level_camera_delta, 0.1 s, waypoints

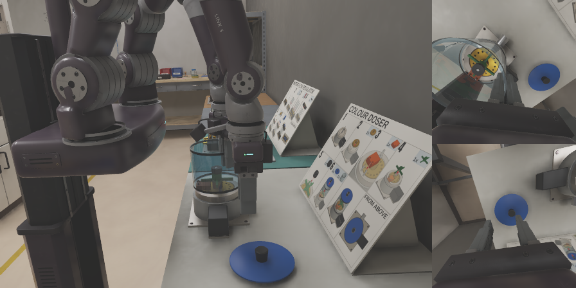R 45 281 562, -1 100 0, 0 0 100, 50. L 19 275 767, 1 100 2, 51 1 -86, 8. Base. Camera 443, -1 29 96, 100 5 0

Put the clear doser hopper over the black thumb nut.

R500499500500500500500 L500518500499500501492 B500500500
